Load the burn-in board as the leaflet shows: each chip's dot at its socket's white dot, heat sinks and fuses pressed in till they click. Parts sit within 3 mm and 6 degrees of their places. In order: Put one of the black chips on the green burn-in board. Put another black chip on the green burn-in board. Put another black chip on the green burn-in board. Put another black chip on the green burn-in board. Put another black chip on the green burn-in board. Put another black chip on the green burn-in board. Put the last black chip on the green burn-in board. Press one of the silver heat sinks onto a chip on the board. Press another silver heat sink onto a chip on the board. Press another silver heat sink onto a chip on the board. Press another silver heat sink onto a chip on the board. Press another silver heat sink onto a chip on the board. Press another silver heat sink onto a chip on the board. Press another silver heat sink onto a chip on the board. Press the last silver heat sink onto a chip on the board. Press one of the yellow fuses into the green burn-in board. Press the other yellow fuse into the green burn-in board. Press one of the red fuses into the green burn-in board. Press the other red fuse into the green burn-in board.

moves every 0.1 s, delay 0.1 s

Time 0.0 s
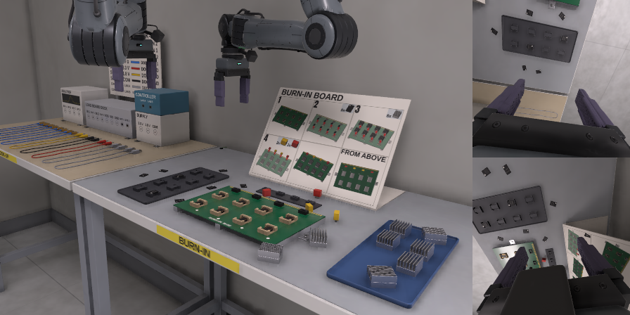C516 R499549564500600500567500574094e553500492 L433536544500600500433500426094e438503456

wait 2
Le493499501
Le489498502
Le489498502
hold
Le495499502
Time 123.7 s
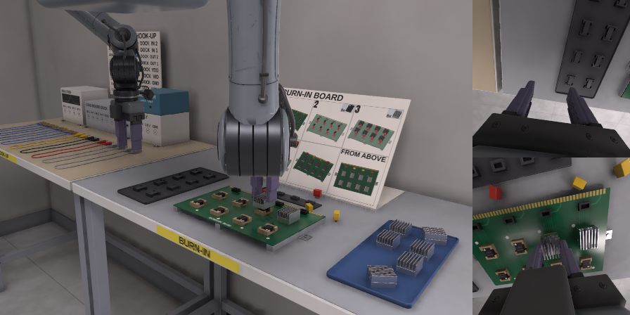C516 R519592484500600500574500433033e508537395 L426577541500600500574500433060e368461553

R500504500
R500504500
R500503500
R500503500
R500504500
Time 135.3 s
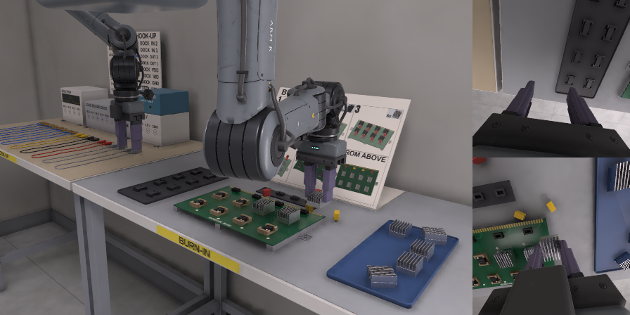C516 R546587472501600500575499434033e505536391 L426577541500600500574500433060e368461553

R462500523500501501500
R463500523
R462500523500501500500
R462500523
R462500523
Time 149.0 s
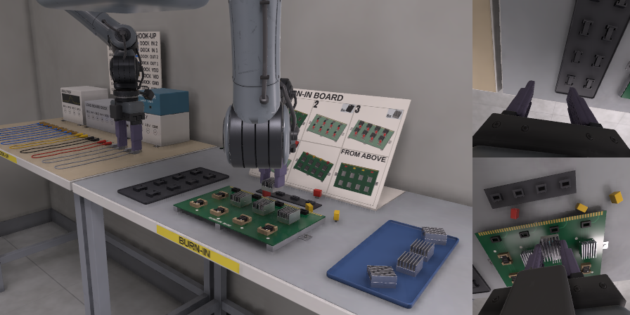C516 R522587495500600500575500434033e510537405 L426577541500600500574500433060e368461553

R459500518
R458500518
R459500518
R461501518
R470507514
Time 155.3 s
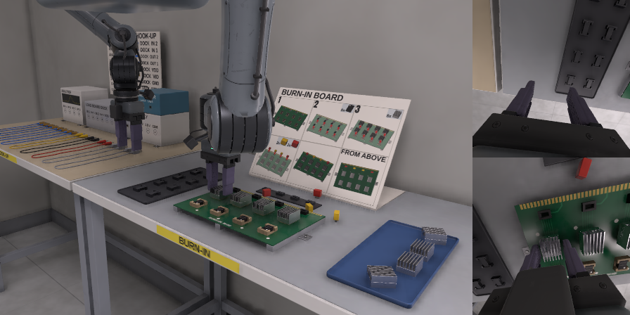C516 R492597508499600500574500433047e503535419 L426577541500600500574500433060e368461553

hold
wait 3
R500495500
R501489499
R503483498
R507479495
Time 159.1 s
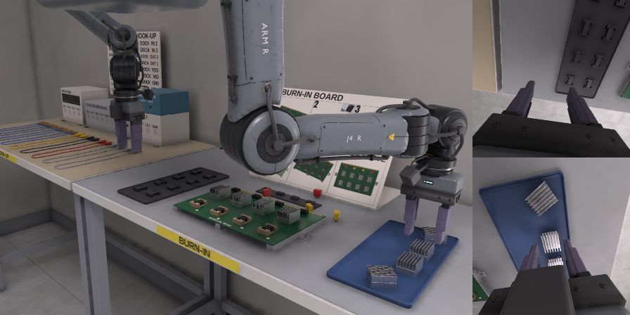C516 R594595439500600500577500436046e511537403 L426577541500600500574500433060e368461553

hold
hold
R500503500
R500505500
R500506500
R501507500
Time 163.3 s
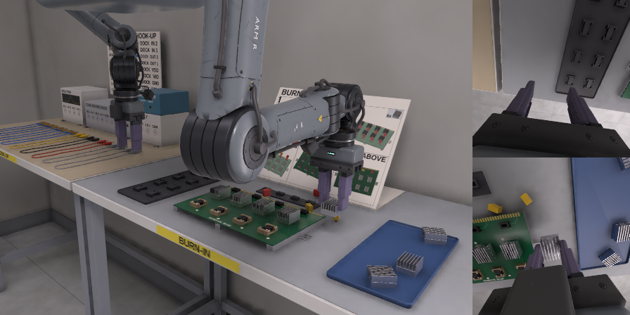C516 R551586459500600499576500435033e499535386 L426577541500600500574500433060e368461553

R457500521
R457500521500501501500
R457500521
R457500521
R458499520
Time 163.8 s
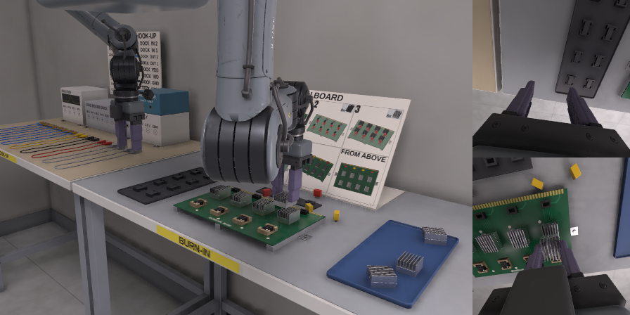C516 R527586471500600499575500434033e505535384 L426577541500600500574500433060e368461553

R458498520500501500500
R458499520
R458499521
R457499521
R457499521501501501500
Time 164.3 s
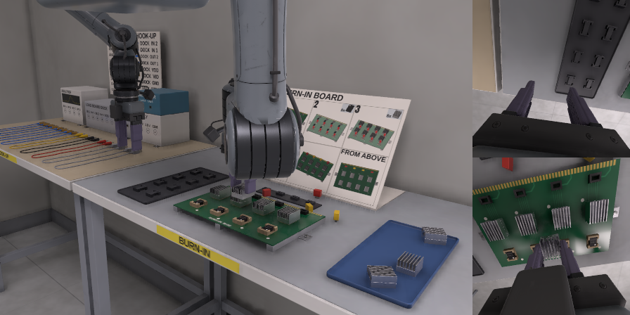C516 R504586482500600499574499433033e511536393 L426577541500600500574500433060e368461553

R457500521
R459502520
R468507515
R479512510
R489513504
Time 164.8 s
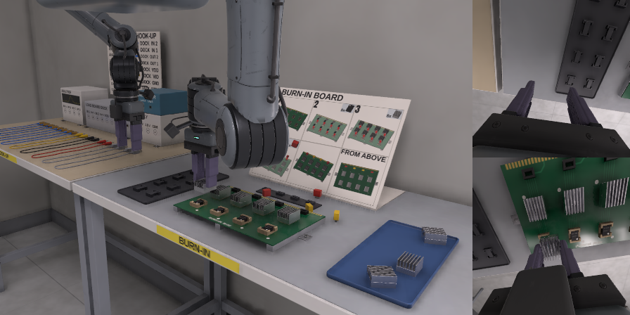C516 R482587494500600500574500432033e507537407 L426577542500600500574500433060e368461553

R496509502500500500500
R500505500
hold
hold
hold
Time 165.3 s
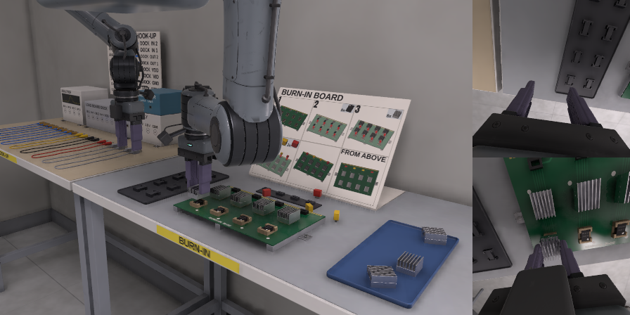C516 R479592495500600500574500432033e506537408 L426577541500600500574500433060e368461553

R500501500
R500502499
R500503498
R500504498
R500504499
R500504500
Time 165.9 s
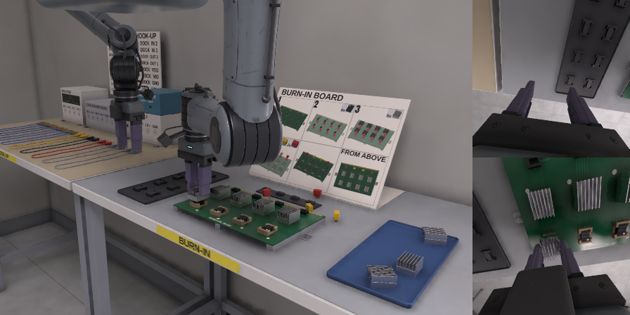C516 R479593494500600500574500432033e506537408 L426577541500600500574500433060e368461553

R500504501
R500503500
R500503500
R500504500
R499504500
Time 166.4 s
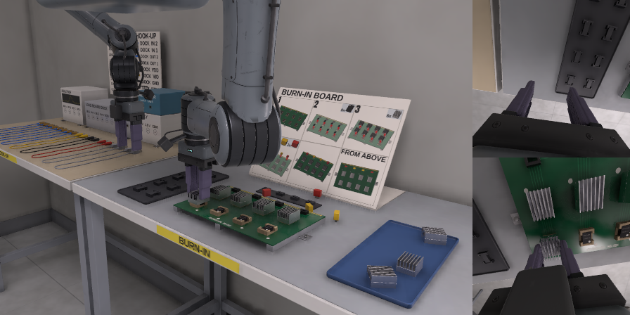C516 R480595494500600500574500432033e505537408 L426577541500600500574500433060e368461553

R500504499
R500504500
R500504500
R500504499
R500506499
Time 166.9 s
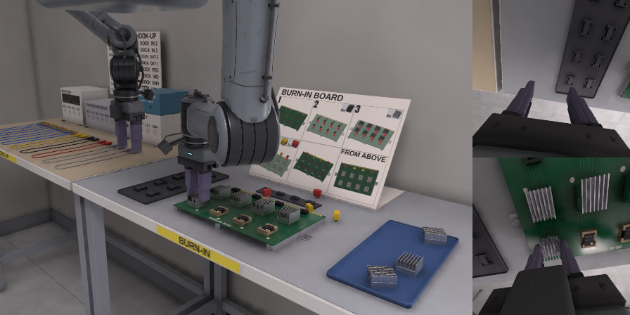C516 R479597494500600500574500432033e505537408 L426577541500600500574500433060e368461553

hold
hold
hold
hold
R500505499
R500503499
R500502499
R500500499
hold
R500499499
hold
hold
hold
hold
hold
R500500499
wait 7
R500500500500500500514
R500500500500500500513
hold
hold
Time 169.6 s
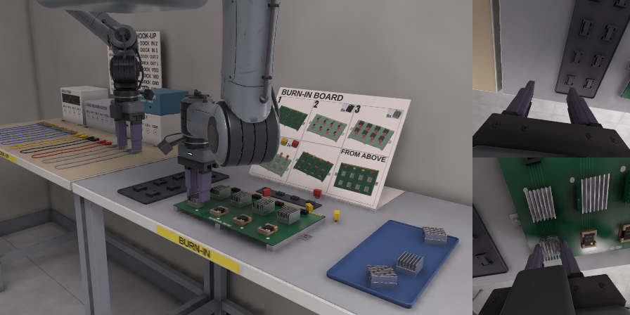C516 R479597494500600500574500432033e505537408 L426577541500600500574500433060e368461553

hold
hold
R500500500
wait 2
R500496500
R501490499
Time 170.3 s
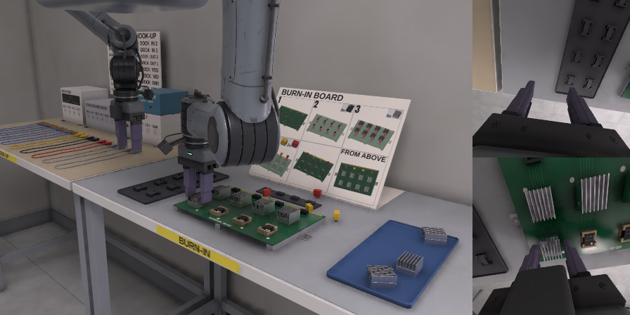C516 R479597494500600500574500432046e505537408 L426577541500600500574500433060e368461553

R504483497
R508479494
R519483487
R531489480
R537495476
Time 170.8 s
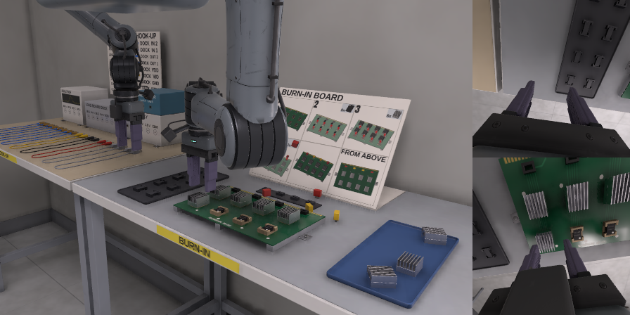C516 R483588491500600500574500433046e508537404 L426577542500600500574500433060e368461553

R538499477500499500500
R538501477
R538501476
R538501476
R538501476
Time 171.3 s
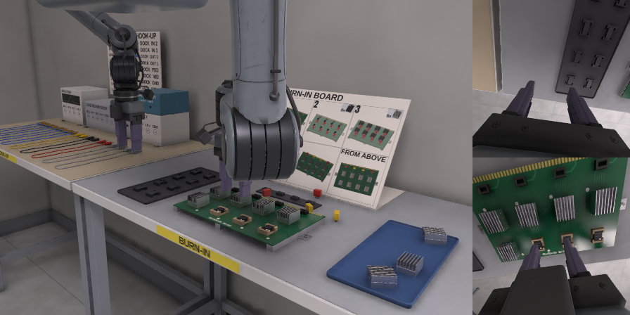C516 R504587478499600500574501433046e510536387 L426577541500600500574499433060e368461553

R538501476499499499500
R538500476
R538500476
R538500476500500500500
R538500476
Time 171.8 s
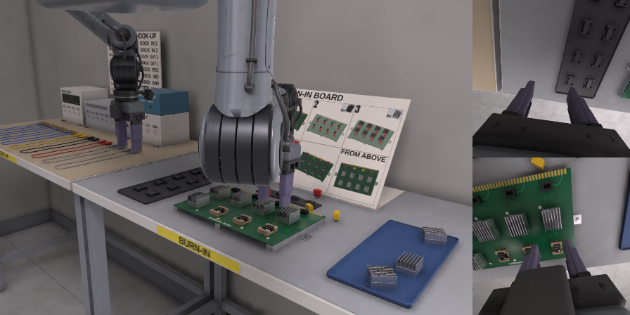C516 R525587464500600500575500434046e503533376 L426577541500600500574500433060e368461553

R537501476500499499500
R538500476
R539500476
R538500477
R538500478
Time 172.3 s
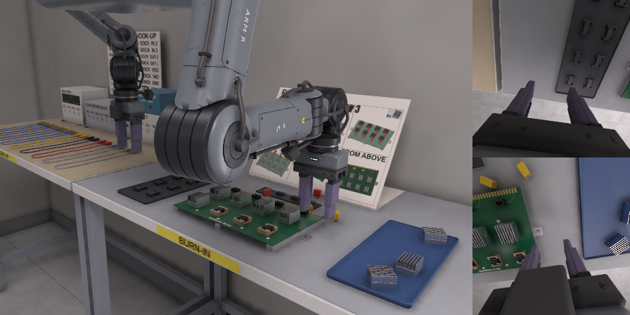C516 R546587450500600500576500435046e492532378 L426577541500600500574500433060e368461553

R538499478500499500500
R539499477
R539500477
R538501476
R538502476
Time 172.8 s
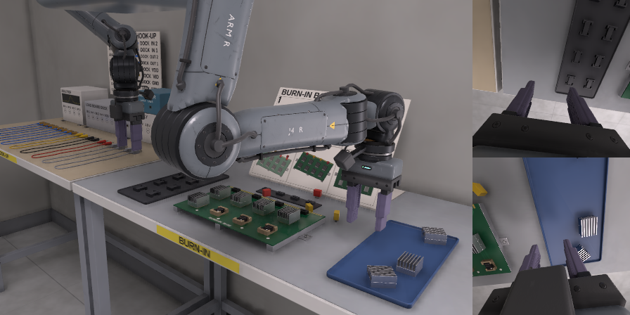C516 R567587437499600501576501435046e490534389 L426577541500600500574500433060e368461553

R536505478
R527512484
R515518490
R506516495
R502510499
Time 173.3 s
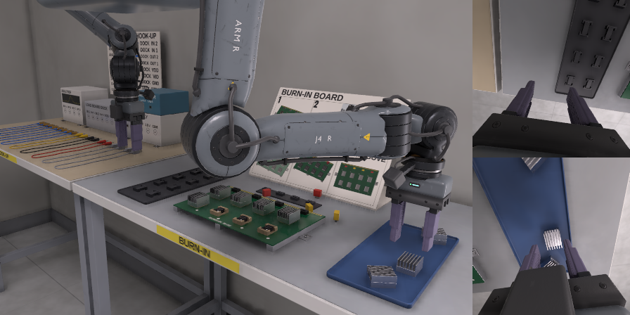C516 R582592426499600500576501435046e497536397 L426577541500600500574500433060e368461553

R501505500
hold
hold
hold
R500502501500499500500
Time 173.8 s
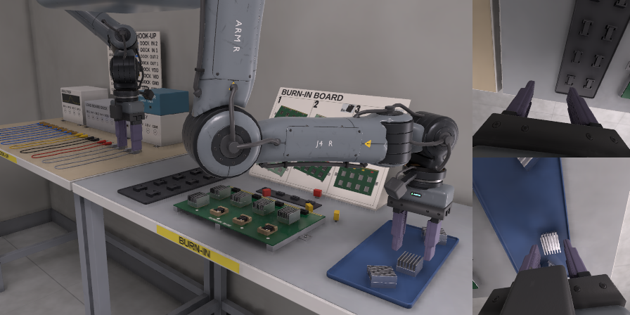C516 R583595426500600500576500435046e497536397 L426577541500600500574500433060e368461553

R499504500
R499506500
R499507500500499499500
R500506500
R500506500
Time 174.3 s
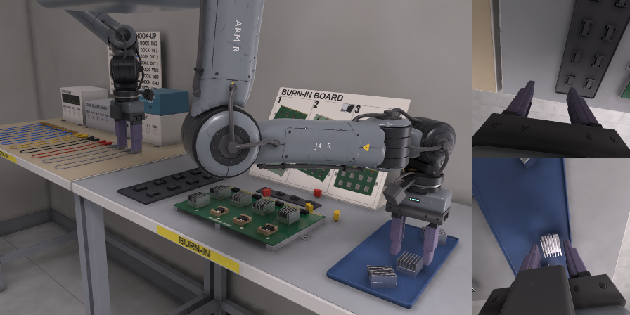C516 R582598426500600500578500437046e497536397 L426577541500600500574500433060e368461553

R501505500
R500504500
R499503500
R499502500
R500501500
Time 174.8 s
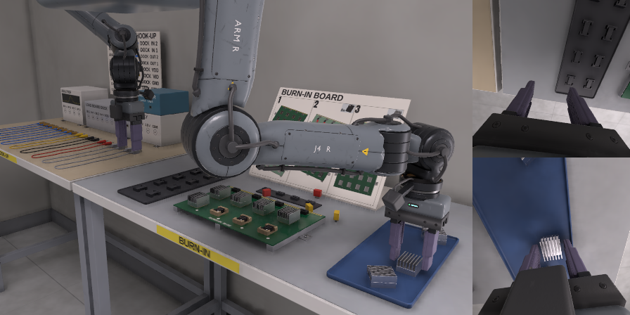C516 R582600426500600500578500437046e497536397 L426577541500600500574500433060e368461553

hold
hold
R500500500500500500460
R500500500500500500460
R500500500500500500460
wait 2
R500500500500500500462
hold
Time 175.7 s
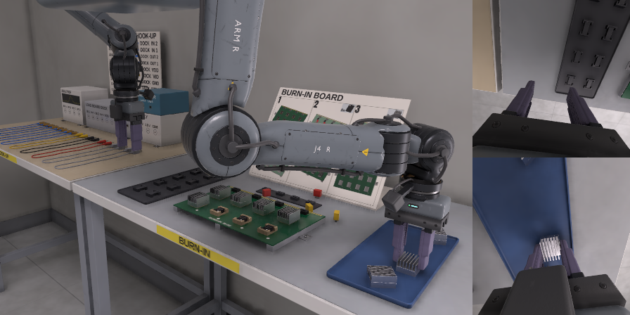C516 R582600426500600500578500437033e497536397 L426577541500600500574500433060e368461553

hold
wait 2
R500496500
R500490500
R500482500
R498475501
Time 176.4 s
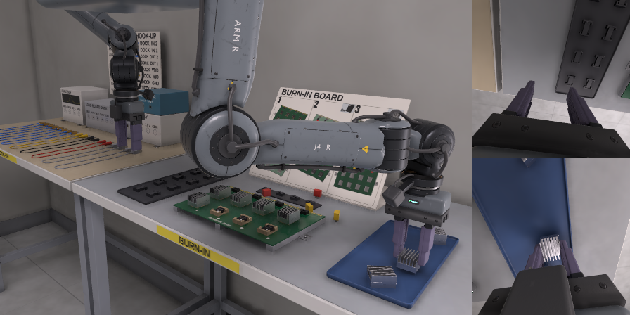C516 R582597426500600500578500437033e496536397 L426577541500600500574500433060e368461553

R488473507
R476475515
R466486520499501501500
R462495523
R460500524
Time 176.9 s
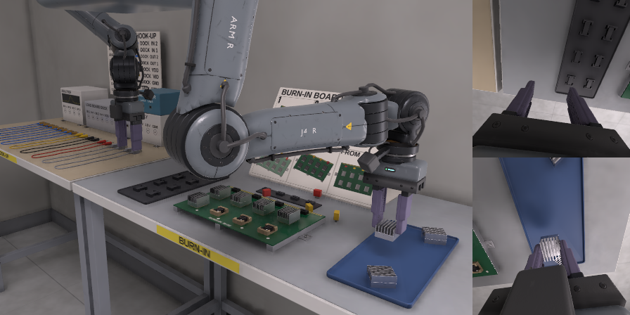C516 R571586433500600499577499436033e492535391 L426577541500600500574500433060e368461553

R459500525501501500500
R459501525
R459501525
R460500525
R460500525
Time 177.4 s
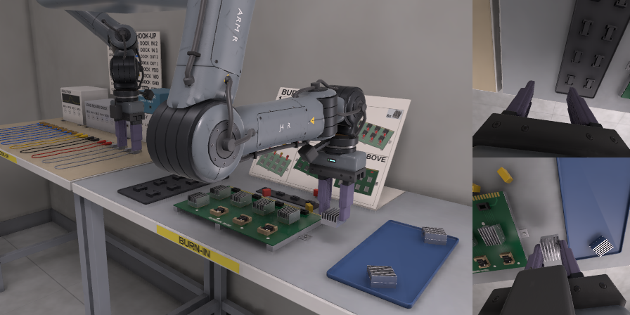C516 R549586447501600499576499435033e490532378 L426577541500600500574500433060e368461553

R460501525501501501500
R460500525
R460500525500501500500
R460500526500501500500
R460500526
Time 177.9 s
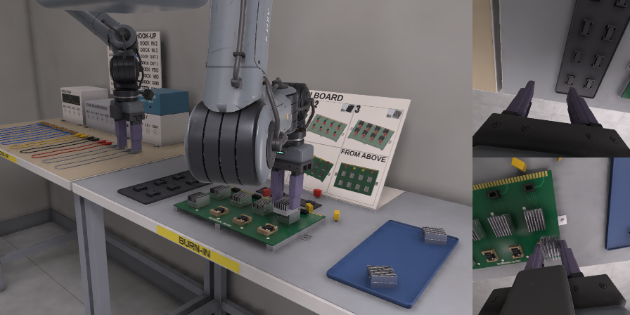C516 R527586460501600499575499434033e501532373 L426577541500600500574500433060e368461553

R459500526
R460500525500501501500
R461500525
R460500526
R461501524
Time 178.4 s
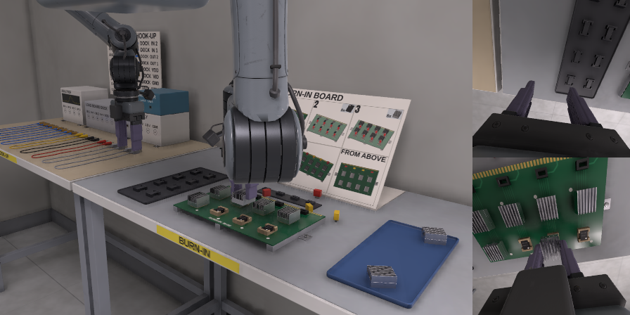C516 R505586474500600499574499433033e510535383 L426577541500600500574500433060e368461553

R469507519
R480513513
R490513507
R497510502
R500505500
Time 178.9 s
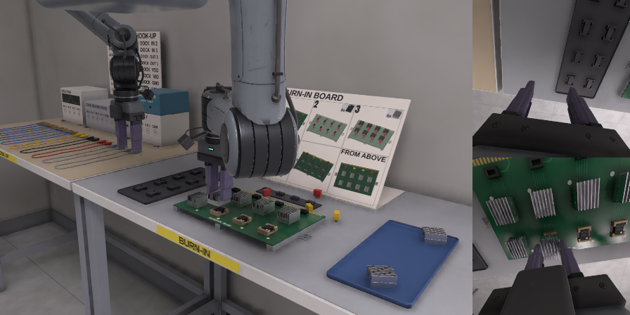C516 R492591482500600499574500433033e510537394 L426577541500600500574500433060e368461553

hold
hold
R500500500
R500501500501501500500
R501503501
R501504500
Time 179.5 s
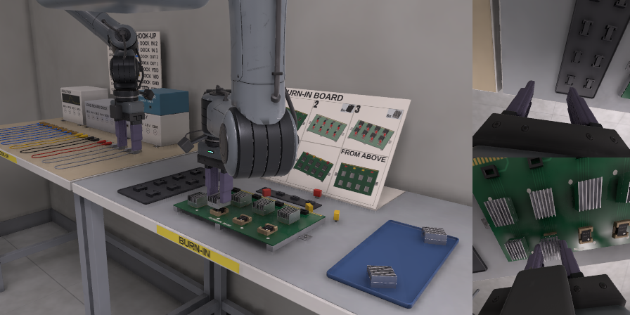C516 R492593482500600500574500433033e510537393 L426577541500600500574500433060e368461553

R500504500
R499503500
R500503500
R500503501
R500503500
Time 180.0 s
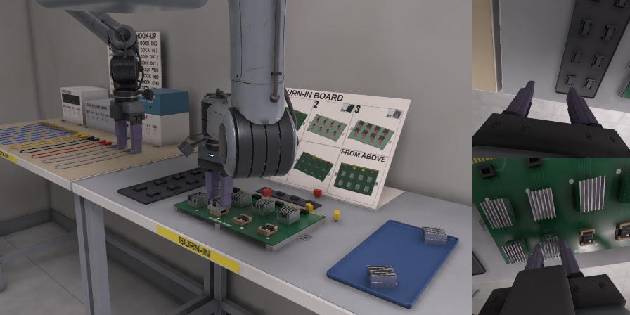C516 R493595482500600500574500433033e509537393 L426577541500600500574500433060e368461553

R500503500
R501504500
R500504500
R500503500
R500503500
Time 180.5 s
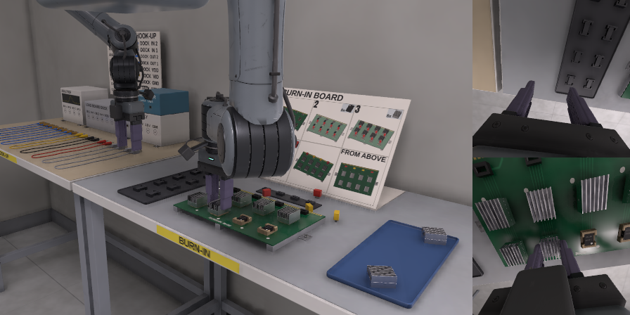C516 R493596482500600500574500433033e509537393 L426577541500600500574500433060e368461553

R500504500
R500505501
R500506501
hold
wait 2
R500505501
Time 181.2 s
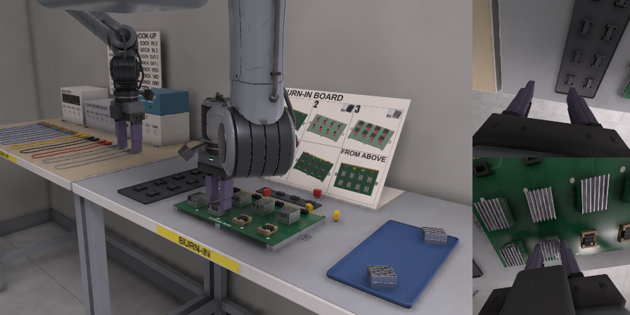C516 R493597482500600500574500433033e509537394 L426577541500600500574500433060e368461553

R500503501
R500501501
R500500501
R500499501
hold
R500498501
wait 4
R500500500
hold
hold
hold
R500500500500500500515
R500500500500500500513
hold
hold
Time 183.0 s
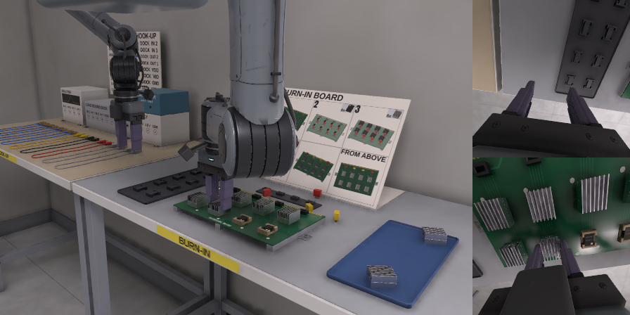C516 R493597482500600500574500433033e509537393 L426577541500600500574500433060e368461553

hold
R500500500
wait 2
R500495500
R500490500
R504483500
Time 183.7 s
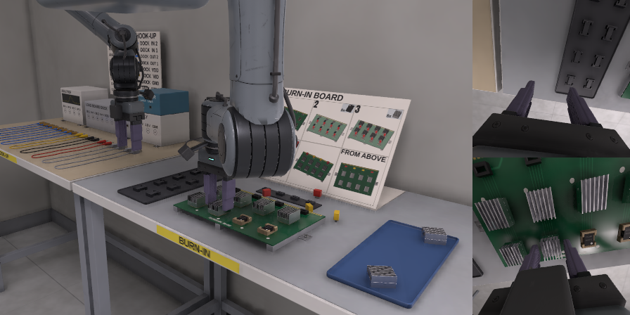C516 R493596482500600500574500433046e509537393 L426577541500600500574500433060e368461553

R510478498500501500500
R524482495500502500500
R536489491500504500500
R543495489500508500500
R545499489500511499500
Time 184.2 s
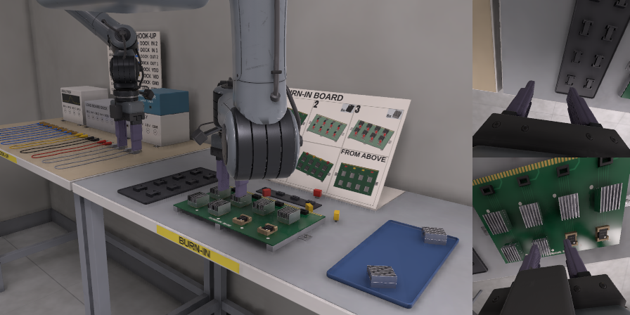C516 R502587480500600501571501430046e510536390 L426577541500600500574500433060e368461553

R545501490500513499500
R546500491500514500500
R545500490500514500500
R544500490500513499500
R545500490500513499500
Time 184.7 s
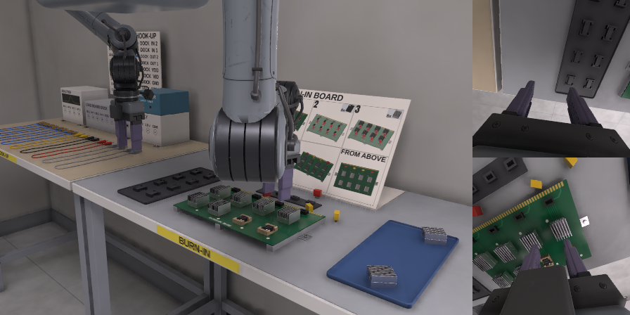C516 R527587474500600501553501415046e506536386 L426577541500600500574500433060e368461553

R545500491500514500500
R545500491499514500500
R546499491499513500500
R547499490500513499500
R545500490500513499500
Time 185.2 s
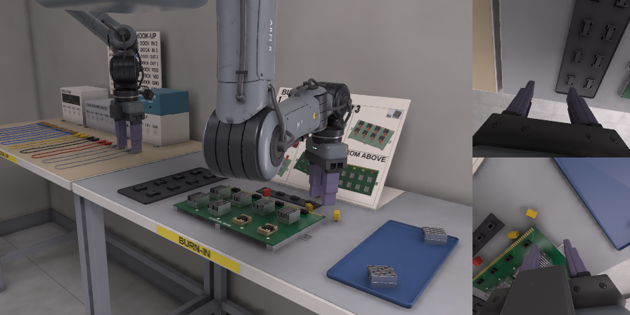C516 R552587468500600500529500404046e506536391 L426577541500600500574500433060e368461553

R545500490500513499500
R545500490500514500500
R545500490500514500500
R545499490500513499500
R546499490500513499500
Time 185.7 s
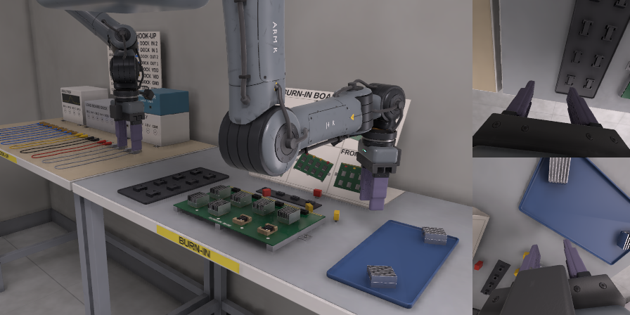C516 R577587462500600501504501400046e512537400 L426577541500600500574500433060e368461553

R546499489500513500500
R545501490500512500500
R542504490499511499500
R531512493
R518518496500502500500
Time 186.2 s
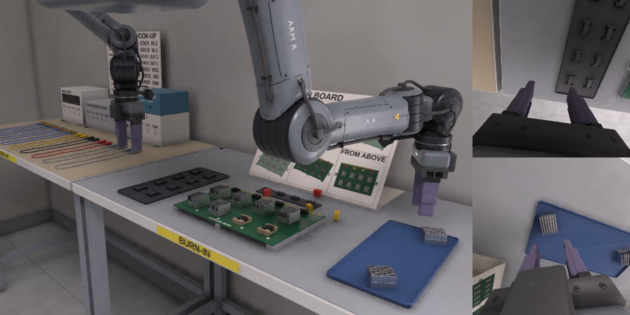C516 R601587456500600500480500402046e525535409 L426577541500600500574500433060e368461553

R506517499
R502511500
R500505500
hold
hold
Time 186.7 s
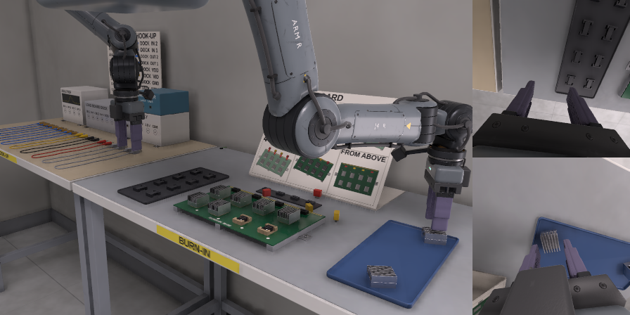C516 R606594455500600500479500402046e527533413 L426577541500600500574500433060e368461553

R500500500
R500501500
R501503500
R501505501
R501507501500499500500
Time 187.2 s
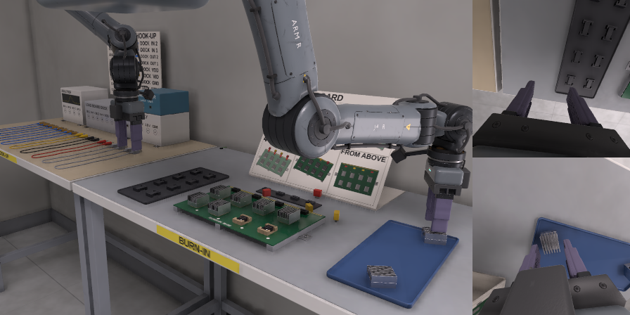C516 R607595455500600500479500402046e527533413 L426577541500600500574500433060e368461553

R501508501
R501508501
R500507500
R500506500
R500505500
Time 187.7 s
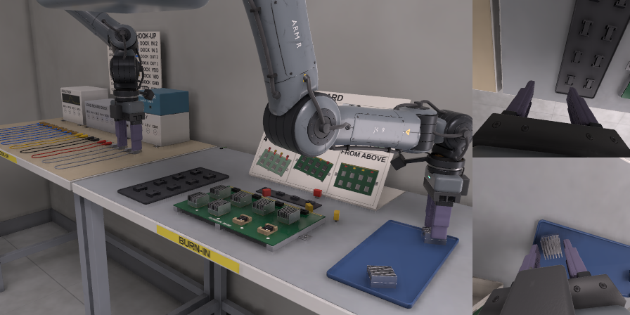C516 R607599455500600500479500402046e528533415 L426577541500600500574500433060e368461553

R500503500
R500502500
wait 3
R501500500500500500460
R500500500500500500460
R500500500500500500460
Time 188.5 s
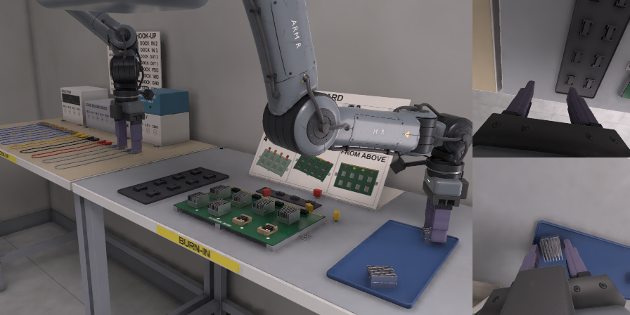C516 R607601455500600500479500402046e528533415 L426577541500600500574500433060e368461553

R500500500
hold
R500500500500500500462
hold
hold
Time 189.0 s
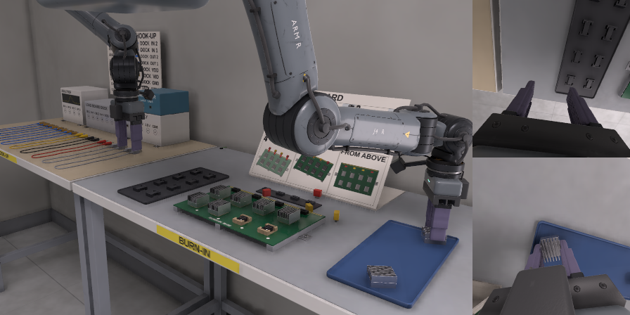C516 R607601455500600500479500402033e528533415 L426577541500600500574500433060e368461553

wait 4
R500496500
R500491500
R500482500
R498476500
R488473501
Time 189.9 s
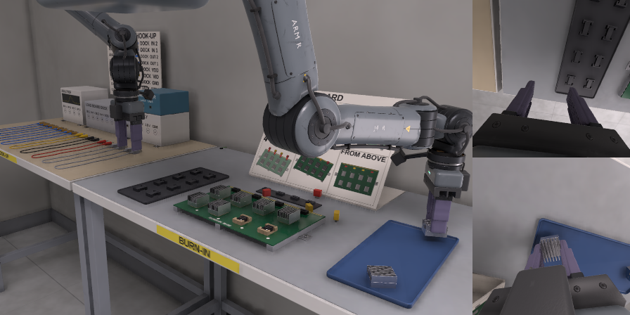C516 R607595456500600500479500402033e528533414 L426577541500600500574500433060e368461553

R475474503500498500500
R463484505500492500500
R456496505500487500500
R454501506500485501500
R454501506500485501500
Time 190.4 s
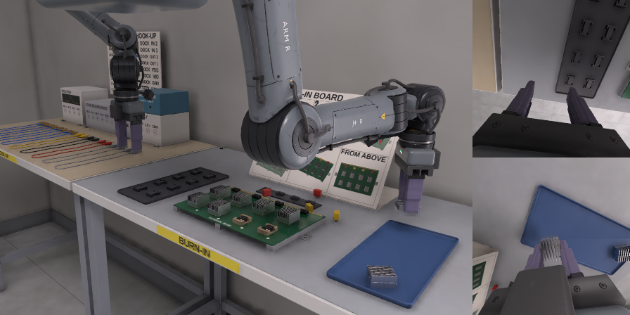C516 R589586458501600500493500400033e519536405 L426577541500600500574500433060e368461553

R455500507500484500500
R455501506500484500500
R455501506499485501500
R455501506500485501500
R456500506500484500500
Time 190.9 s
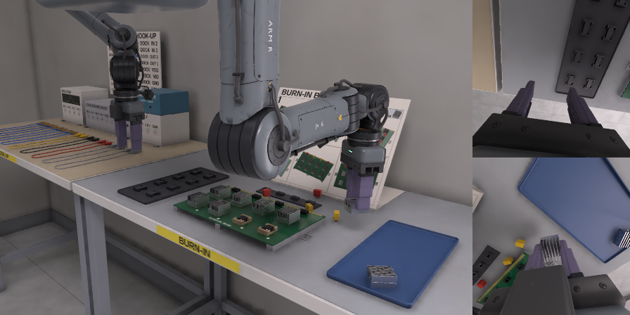C516 R564587462500600500522500403033e507537394 L426577541500600500574500433060e368461553

R455500506500484500500
R455500506500485500500
R455500505500485501500
R455501505500485501500
R455501506500484501500
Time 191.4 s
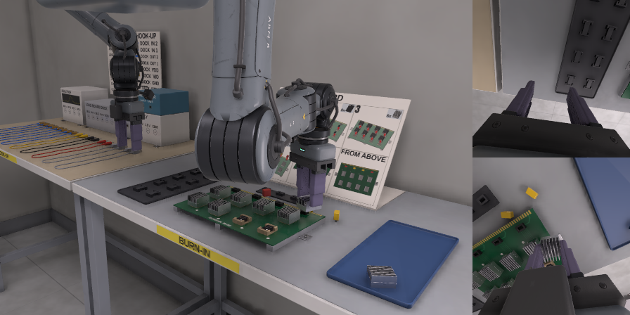C516 R540587465501600500550500414033e503535383 L426577541500600500574500433060e368461553

R455500506500484500500
R455500506500485500500
R456501506500487501500
R457502506500490501500
R467508505500495500500
